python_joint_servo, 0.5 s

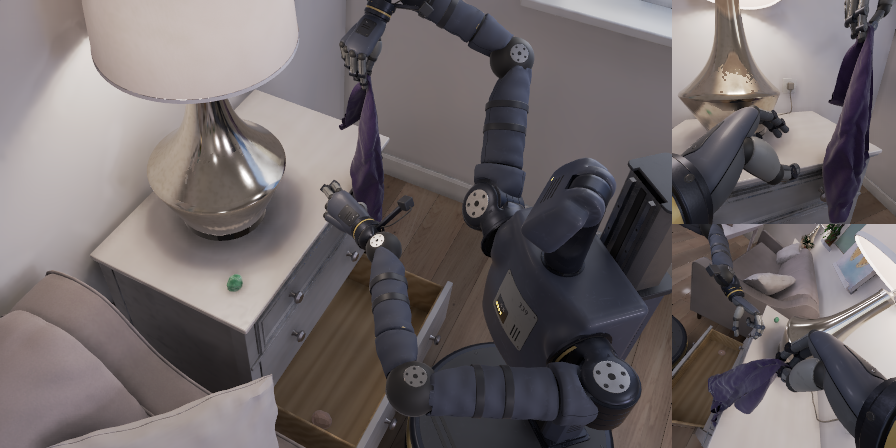R joints 35 136 -30 73 -17 95 117, 262 -557 1032, 7 6 -100, 80 60 9, 0, tips 19 50 121, 28 57 126, 5 41 120, -10 42 56, -22 42 51. L joints 90 -14 -89 90 27 -28 107, 347 -391 840, -24 -76 -61, -66 58 -47, 52, tips 15 -13 125, 24 -81 125, 6 -81 125, -10 -40 67, -22 -39 60. Torso joints 393. Camera 692 661 2007, -19 -63 -75, -96 28 1
right.servo_j([0.604, 2.370, -0.519, 1.278, -0.301, 1.661, 2.050])
right.gripper.move(0.000)
right.move_thumb(0.019, 0.050, 0.121)
right.move_index(0.028, 0.057, 0.126)
right.move_middle(0.005, 0.041, 0.120)
right.move_ring(-0.010, 0.042, 0.056)
right.move_little(-0.022, 0.042, 0.051)
left.servo_j([1.579, -0.236, -1.556, 1.566, 0.476, -0.493, 1.863])
left.gripper.move(0.052)
left.move_thumb(0.015, -0.013, 0.125)
left.move_index(0.024, -0.081, 0.125)
left.move_middle(0.006, -0.081, 0.125)
left.move_ring(-0.010, -0.040, 0.067)
left.move_little(-0.022, -0.039, 0.060)
torso.move(0.393)

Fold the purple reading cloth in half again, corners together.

right.move_thumb(0.020, 0.071, 0.109)
right.move_index(0.020, 0.036, 0.117)
right.move_middle(0.004, 0.036, 0.116)
right.move_little(-0.021, 0.042, 0.051)
left.move_thumb(0.015, -0.014, 0.124)
left.move_middle(0.006, -0.080, 0.125)
left.move_little(-0.021, -0.039, 0.060)
